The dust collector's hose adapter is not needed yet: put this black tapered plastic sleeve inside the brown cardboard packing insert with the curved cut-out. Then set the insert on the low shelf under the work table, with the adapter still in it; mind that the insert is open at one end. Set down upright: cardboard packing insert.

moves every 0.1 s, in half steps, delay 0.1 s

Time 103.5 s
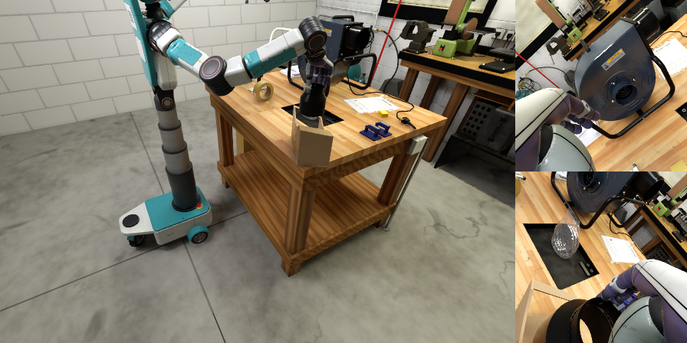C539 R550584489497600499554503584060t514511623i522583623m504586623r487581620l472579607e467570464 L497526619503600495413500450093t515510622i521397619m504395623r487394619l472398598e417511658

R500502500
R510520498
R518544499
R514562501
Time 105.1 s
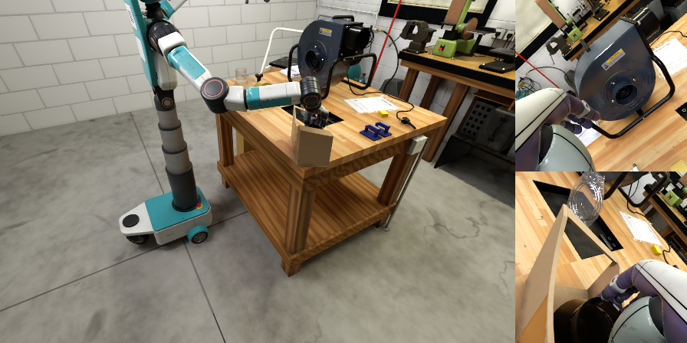C539 R553628488497600499555502584060t515510623i522583623m504586623r487580620l472579607e464589468 L497526619503600495413500450093t515510622i521397619m504395623r487394619l472398598e418511658

R498506500t500499500i500501500m500501500r500501500
Rl500502499
Rt500499500m500501500r500501500
Ri500501500r500501500l500503499
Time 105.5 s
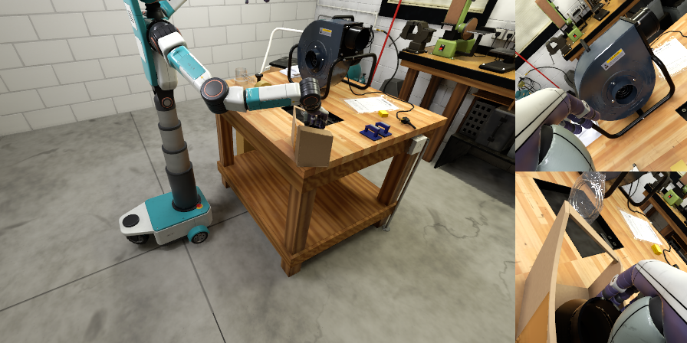C539 R553628488497600499555503584064t515508623i522586623m504588623r487582620l472579607e464589468 L497526619503600495413500450093t515510622i521397619m504395623r487394619l472398598e418512658

Rt500498500i500502500m500503500r500503500l500503499
Rt501494499i500505500m500506500r500508500l500506498 L500498500
Rt501493499i499508499m500508500r500510500l500508498
Rt500496499i499505499l500508497
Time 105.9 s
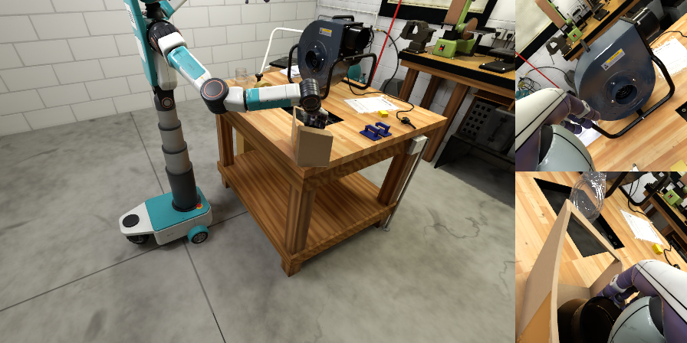C539 R553629488497600499555503584075t515503622i522591622m504593623r487589620l472586605e464589468 L497526619503600495413500450093t515510622i521397619m504395623r487394619l472398598e418511658

Ri499502500m500502500l500508497
Rt500501500i500499500m500499500l500505498
Rm500498500l500502499
Rm500497500
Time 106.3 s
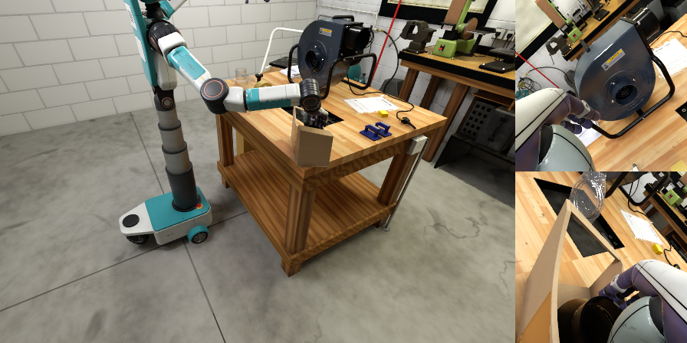C539 R553629488497600499555503584077t515502622i521593622m504595623r487592620l472593603e464589468 L497526619503600495413500450093t515510622i521397619m504395623r487394619l472398598e418511658

hold
hold
R500474500
R500448500t500501500i500495501m500499500l500503499
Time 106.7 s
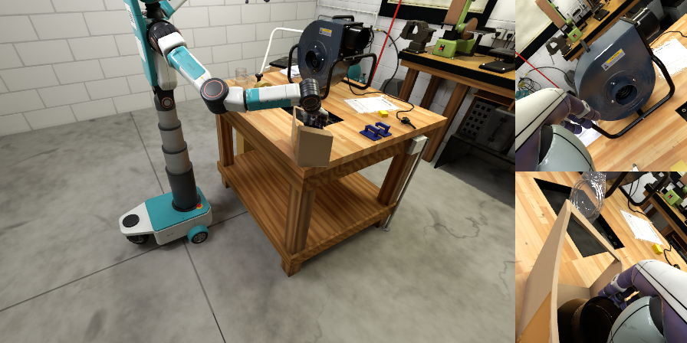C539 R553627488497600499554503584076t515502622i521592622m504593623r487592620l472593603e464589468 L497526619503600495413500450093t515510622i521397619m504395623r487394619l472398598e418511658

R498428500t500505500m500496500r500497500l500501500
R496420500500504500500t500506500i500494501m500494500r500495500l500497501e501462482
R492432498502514498500t500509500i500493500m500491500r500492500l500493503
R484452497502526496500t500504500i500495500m500495500r500491500l500492503
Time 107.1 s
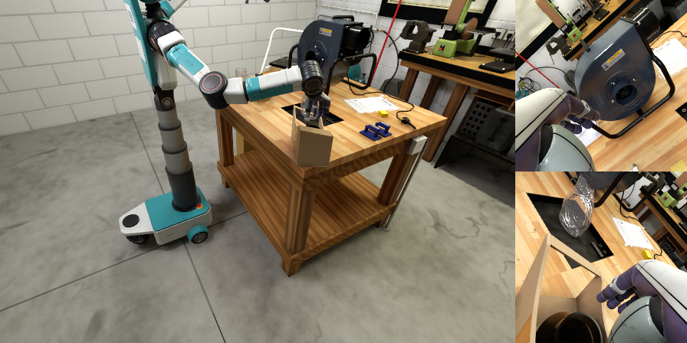C539 R552610488498600499561502579060t515509622i521584623m504586623r487586620l472590604e463582464 L497526619503600495413500450093t515510622i521397619m504395623r487394619l472398598e418512658

R480476499502532496500t500505500i500496500m500495500r500496500l500493502
R478492499504534496500t500507500i500495500m500495500r500496500l500493502
R478500497504536496500m500495500r500495500l500497501
R478500497502536496500t500506500i500496500m500494500l500498501
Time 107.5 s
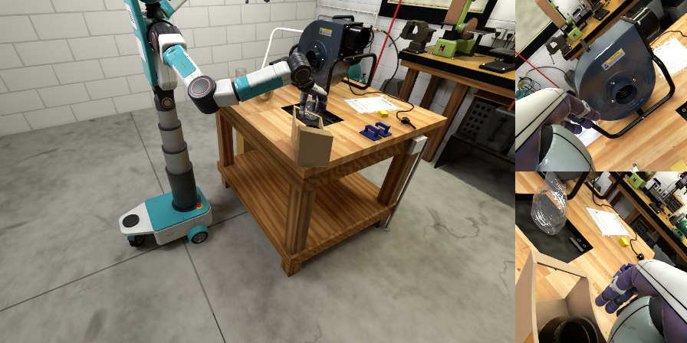C539 R549608488501600502577498563050t515516622i521579623m504581623r487581620l472583606e454587459 L496526619503600495413500450093t515510622i521397619m504395623r487394619l472398598e417512658

R480500497502534496500t500499500m500498500r500495500l500497501 L498498500
R480502497502534496500t501510498i500492500m500495499r500495500l500494501 L500500500
R478502497502536496500t500498500i500497500m500497500r500497500l500498500
R478502497502536496500t500501500i500496500m500494500r500496500l500497501
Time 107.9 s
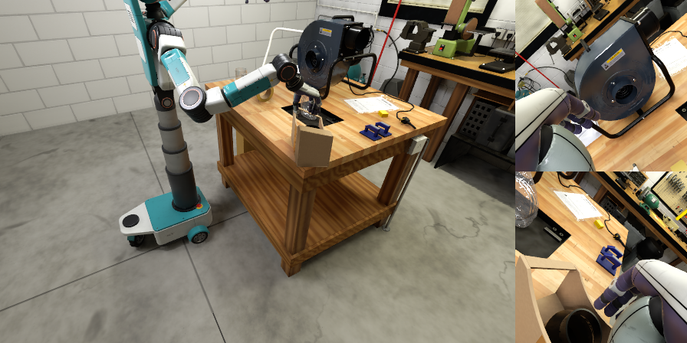C539 R546609487505600502591494540038t516521621i521573623m504576623r487575620l472578607e446595459 L496526619503600495413500450093t515510622i521397619m504395623r487394619l472398598e417512658

R478502499502534496500t499500501i500498500r500497500l500496501
R480502499502534496500t499504500i500496500m500495500r500495500l500493501
R482500501502534496500t500505500l501495500
R482498499502530496500t500505500i500497500m500497500l501496500
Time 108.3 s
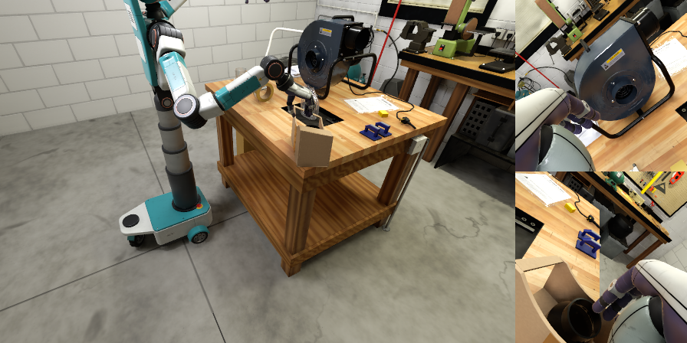C539 R542609486509600502599491514033t515522622i521570623m504570623r487570620l472572608e440602460 L496526619503600495413500450093t515510622i521397619m504395623r487394619l472398598e417512658

R486498499502522496500t500504499i500497499 L500498500
R492500500500514498500t501511497i500493499m500496499l500499500
R496500500500506500500t500501500i500501500m500500499
Rt500501500i500501500m500499500
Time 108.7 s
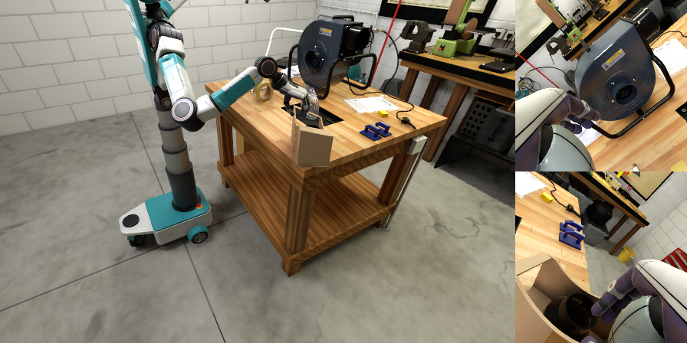C539 R541609486511599502599489502021t516530620i521565622m504567622r487570620l473571608e438604461 L497526619503600495413500450093t515510622i521397619m504395623r487394619l472398598e418511658

R500500500500500500500t499497502i500504501m500502501
hold
R500502500i500501500m500501500
R498520502
R496540502e484512501
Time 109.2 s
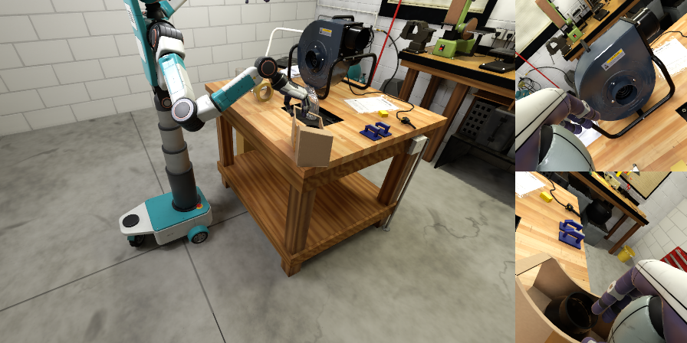C539 R541609486511599502599489502027t515527622i521569623m504569623r487570620l473571608e438605461 L497526619503600495413500450093t515510622i521397619m504395623r487394619l472398598e418511658

R498550500
R500550500
R500548500
R498544500
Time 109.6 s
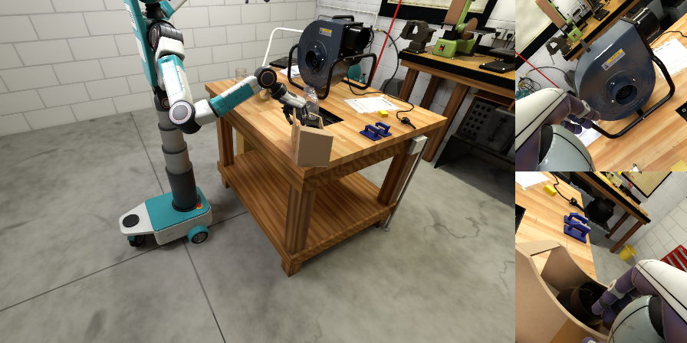C539 R541620486511599502599489502027t515527622i521569623m504569623r487570620l473571608e434609462 L497526619503600495413500450093t515510622i521397619m504395623r487394619l472398598e418512658

R500534502
R504522500
hold
hold
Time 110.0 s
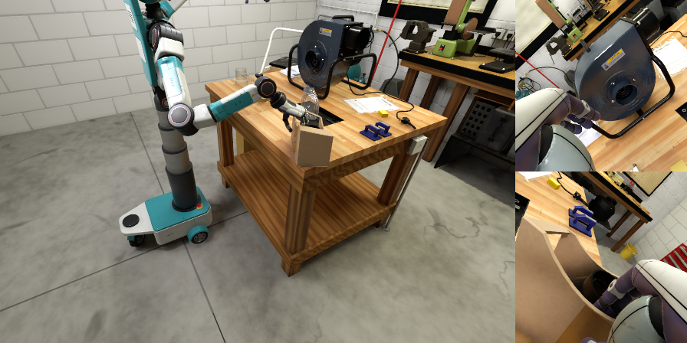C539 R541627486511599502599489502027t515527622i521569623m504569623r487570620l473571608e433611463 L497526619503600495413500450093t515510622i521397619m504395623r487394619l472398598e418512658

Rt500503499m500498500r500497500l500497500
Rt500506499i500497500m500495500r500493500l500494500
hold
Rt500504500i500497500m500495500r500493499l500495500
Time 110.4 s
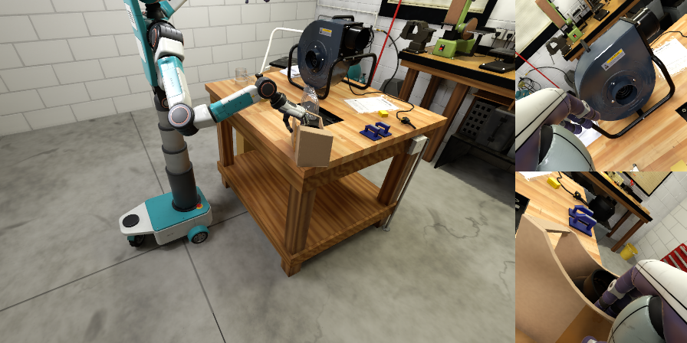C539 R541627486511599502599489502020t515531622i521567623m504565623r487564620l472566608e433611463 L497526619503600495413500450093t515510622i521397619m504395623r487394619l472398598e418512658

Rt500503500i500496500m500495500r500493499l500496500
Rt500503500m500495500r500494500l500496500
R500500500t500504500i500496500m500495500r500495500l500496500
Ri500495499m500495500r500495500l500496500
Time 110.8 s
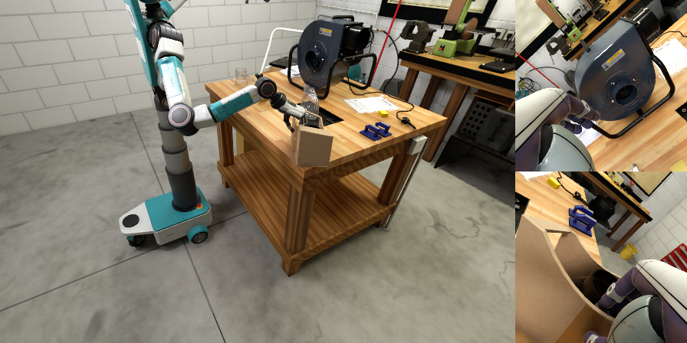C539 R541627486511599502599489502011t515535622i521563623m504559623r487557620l472561608e433611463 L497526619503600495413500450093t515510622i521397619m504395623r487394619l472398598e418512658

Rt500503500m500495500r500498500l500496500
Rt500504500i500496499m500495500r501500500l500496500
Rt500504500i500499500m500495500l500495499
Rt500499500i500501500m500500499l500499500
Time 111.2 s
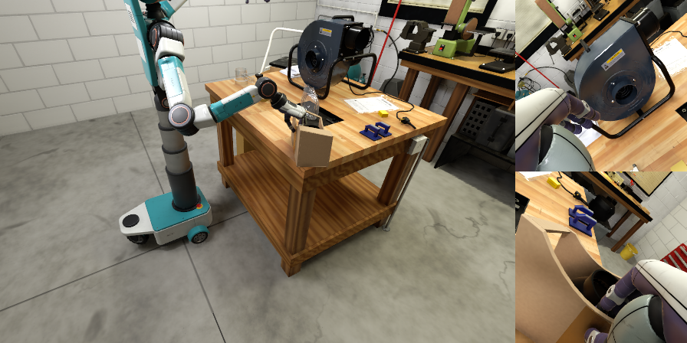C539 R541627486511599502599489502004t515537622i521558622m504555624r488556620l472556607e433611463 L496526619503600495413500450093t515510622i521397619m504395623r487394619l472398598e418512658

R500500500m500501499l500501500 L500500500
R502500502i500498499m500501499l501503500 L500500502
Ri500496499
R500498502i500497499l500501500
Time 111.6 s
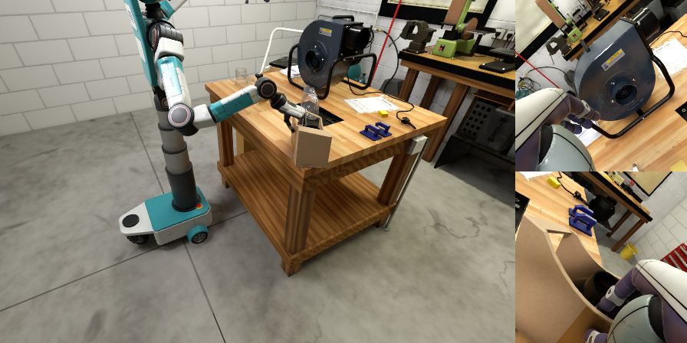C539 R541627486511599502599489502006t515536622i521558622m504555623r488556620l473557607e433610463 L496526619503600495413500450093t515510622i521397619m504395623r487394619l472398598e418512658

Ri500503501l500503500
Ri500503501
R498498498
Ri500499500l500503500
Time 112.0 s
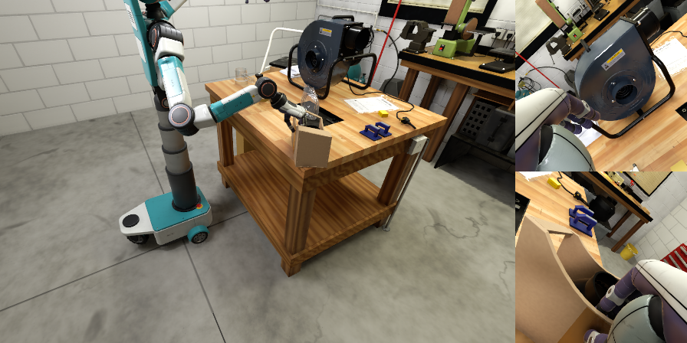C539 R541627487511599502599489502007t515535622i521559622m504555623r488556620l473561607e433611463 L497526619503600495413500450093t515510622i521397619m504395623r487394619l472398598e418512658

Ri500496499
Ri500495499l500503500
Rl500503500
Ri500497499
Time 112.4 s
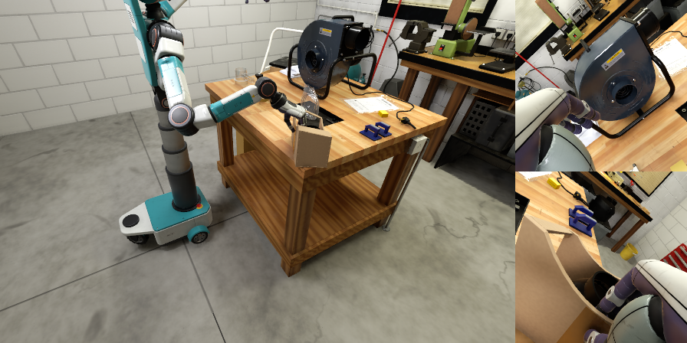C539 R541627486511599502599489502005t515536622i521555621m504555623r488556620l473563607e433611463 L496526619503600495413500450093t515510622i521397619m504395623r487394619l472398598e418512658

Rt501507498m500499500r500499500
Rt503522491i499490497m501494498r500497499l500501500
Rt505534481i499483493m501490495r500495498
Rt505536477i498479490m501489494r500494498
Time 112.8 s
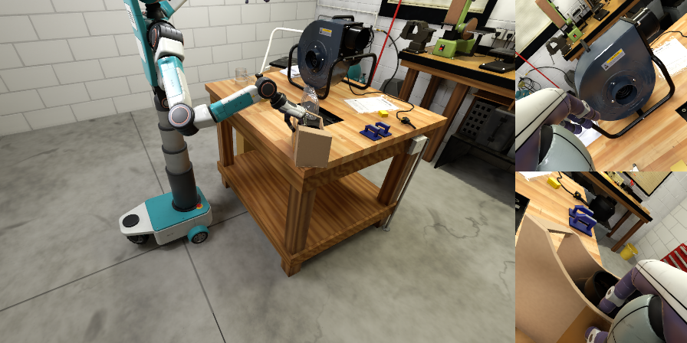C539 R541627486511599502599489502000t515540621i518555621m504554622r488554619l473566607e433611463 L497526619503600495413500450093t515510622i521397619m504395623r487394619l472398598e418512658

Rt505535478i500477490m500488494
Ri501477489r500497499
R500486498r501497499l500499500
R500472498
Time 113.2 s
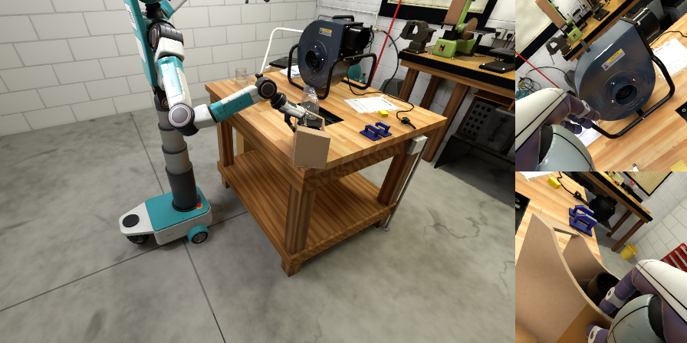C539 R541626486511599502599489502000t516540621i521555621m502553622r488552619l473566607e433610463 L497526619503600495413500450093t515510622i521397619m504395623r487394619l472398598e418512658

R500456498
R498448500
R500448500
R500458500t503533479i498476489
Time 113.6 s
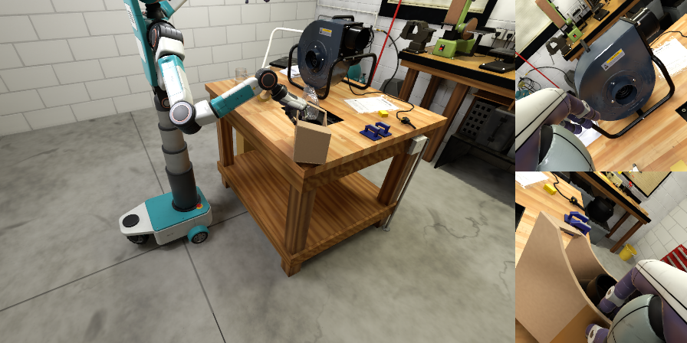C539 R542615486511599502599489502000t517541621i521555621m501553622r488552619l473565607e436607461 L496526619503600495413500450093t515510622i521397619m504395623r487394619l472398598e418512658

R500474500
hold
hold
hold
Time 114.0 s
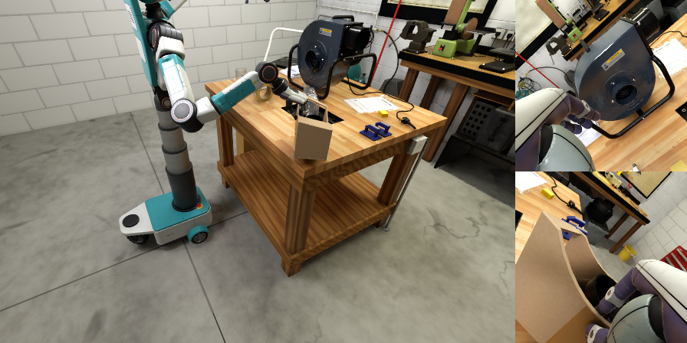C539 R542613486511599502599489502000t517541621i522555621m501553622r488552619l473565607e437605461 L497526619503600495413500450093t515510622i521397619m504395623r487394619l472398598e418512658

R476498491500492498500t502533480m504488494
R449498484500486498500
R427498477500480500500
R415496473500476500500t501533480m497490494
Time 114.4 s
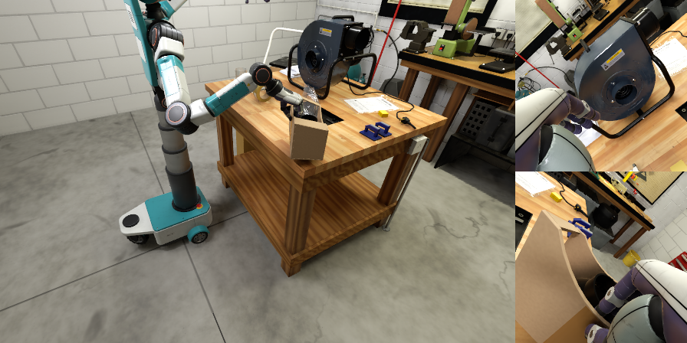C539 R532613483511599503599488512000t517540621i522555621m509553623r488553619l473565607e429609460 L496526619503600495413500450093t515510622i521397619m504395623r487394619l472398598e418512658

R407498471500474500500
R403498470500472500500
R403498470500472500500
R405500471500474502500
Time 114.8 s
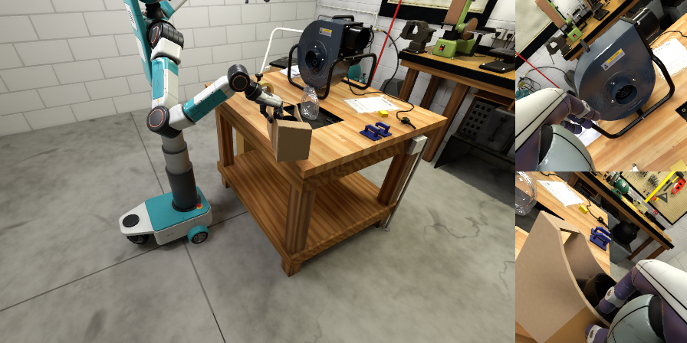C539 R510613477511599505594488531000t517540621i522555621m506554622r488553619l473565607e411613461 L496526619503600495413500450093t515510622i521397619m504395623r487394619l472398598e418512658

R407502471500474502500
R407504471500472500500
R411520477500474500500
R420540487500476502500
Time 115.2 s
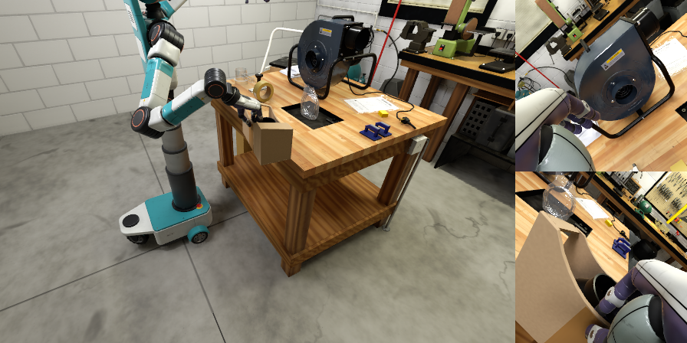C539 R488617471509599507585489551000t517540621i522555621m506554622r488553619l473565607e396614464 L497526619503600495413500450093t515510622i521397619m504395623r487394619l472398598e418512658

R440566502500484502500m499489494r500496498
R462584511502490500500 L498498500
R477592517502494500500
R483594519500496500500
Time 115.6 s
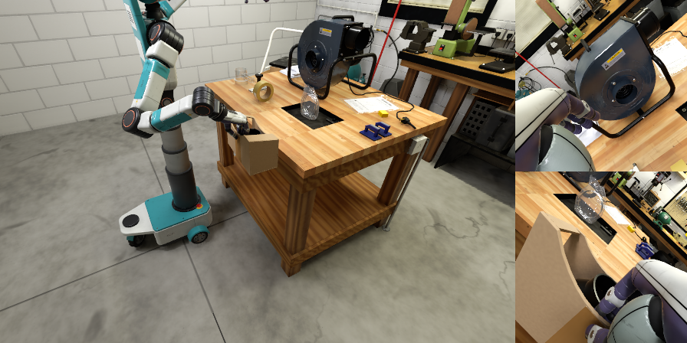C539 R480633474508599508581489557000t517540621i522555621m506553622r488552619l473565607e385620473 L496526619503600495413500450093t515510622i521397619m504395623r487394619l472398598e417512658

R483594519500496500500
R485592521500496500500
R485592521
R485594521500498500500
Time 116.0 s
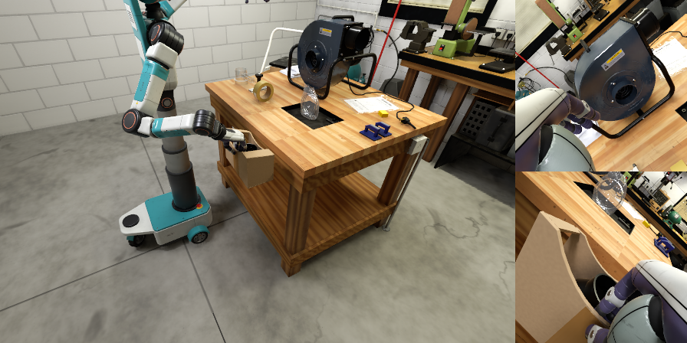C539 R477654478508599508580489559000t517540621i522555621m506553622r488552619l473565607e380625483 L497526619503600495413500450093t515510622i521397619m504395623r487394619l472398598e418512658

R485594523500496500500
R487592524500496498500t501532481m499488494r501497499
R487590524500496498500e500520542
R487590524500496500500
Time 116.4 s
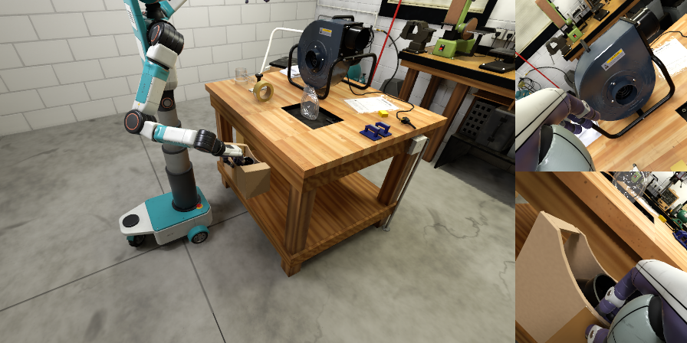C539 R474675483508599509578489561000t517540621i522555621m507553622r488553619l473565607e379629491 L496526619503600495413500450093t515510622i521397619m504395623r487394619l472398598e417511658

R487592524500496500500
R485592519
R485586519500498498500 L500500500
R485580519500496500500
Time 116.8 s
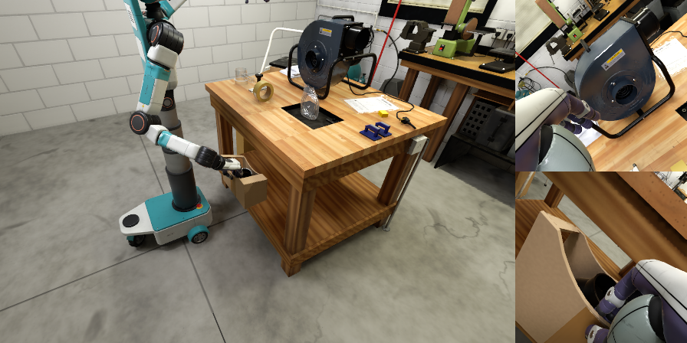C539 R471696488507599509577489563000t517540621i522555621m507553623r488553619l473565607e381632498 L497526619503600495413500450093t515510622i521397619m504395623r487394619l472398598e417511658

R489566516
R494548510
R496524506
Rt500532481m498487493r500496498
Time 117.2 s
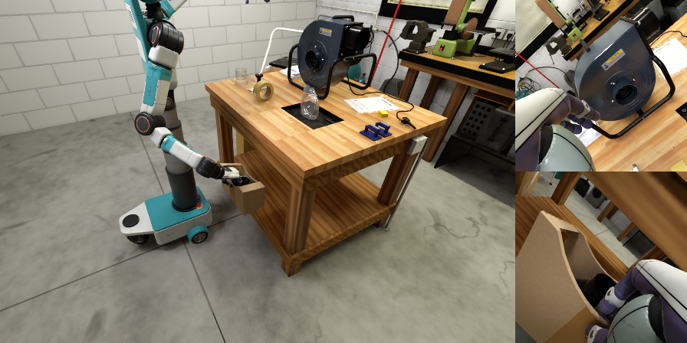C539 R469707490507599509576489564000t517540621i522555621m507553623r488553619l473565607e383634500 L496526619503600495413500450093t515510622i521397619m504395623r487394619l472398598e418511658

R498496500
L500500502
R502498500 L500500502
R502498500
